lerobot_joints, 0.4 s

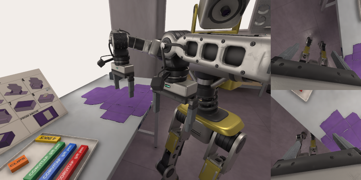R joints 115 58 -102 130 106 -89 66, 325 -200 199, 0 0 -100, 7 -100 0, 110. L joints 101 30 -86 124 104 -93 99, 306 67 200, 0 1 -100, 7 -100 -1, 110. Torso joints 444. Base. Camera 572 298 438, -48 -78 -40, -84 54 -3
{"right_j1.pos": 115.3, "right_j2.pos": 58.1, "right_j3.pos": -102.3, "right_j4.pos": 129.9, "right_j5.pos": 106.0, "right_j6.pos": -88.8, "right_j7.pos": 66.3, "right_grip.pos": 100, "left_j1.pos": 101.2, "left_j2.pos": 30.1, "left_j3.pos": -85.7, "left_j4.pos": 124.5, "left_j5.pos": 103.7, "left_j6.pos": -92.9, "left_j7.pos": 99.0, "left_grip.pos": 100, "t1.pos": 443.8, "forward.pos": 0.0, "left.pos": 0.0, "turn_left.pos": 0.0}

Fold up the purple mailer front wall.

{"right_j1.pos": 115.3, "right_j2.pos": 58.2, "right_j3.pos": -102.3, "right_j4.pos": 130.0, "right_j5.pos": 106.0, "right_j6.pos": -88.8, "right_j7.pos": 66.3, "right_grip.pos": 100, "left_j1.pos": 101.2, "left_j2.pos": 30.0, "left_j3.pos": -85.8, "left_j4.pos": 124.3, "left_j5.pos": 103.7, "left_j6.pos": -92.9, "left_j7.pos": 99.0, "left_grip.pos": 100, "t1.pos": 443.8, "forward.pos": 0.2, "left.pos": 0.0, "turn_left.pos": -11.7}
